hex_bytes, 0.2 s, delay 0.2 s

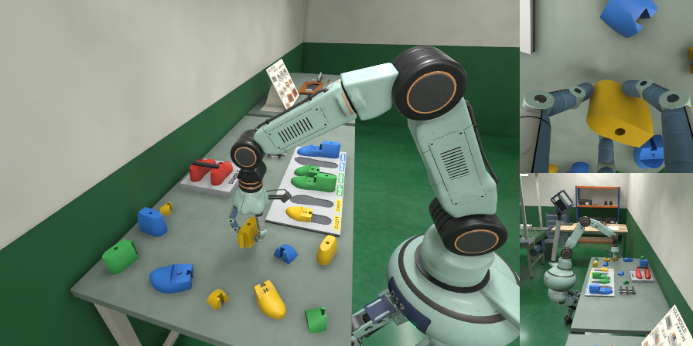R -28 525 532, -1 100 0, -49 0 -87, 39, tips 0 -25 146, 25 14 146, -25 14 146. Base. Camera 598, -1 54 84, 100 1 0

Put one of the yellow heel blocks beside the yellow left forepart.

8E25817D27ED7F6B8FD418008008007FB811800800800800800800800
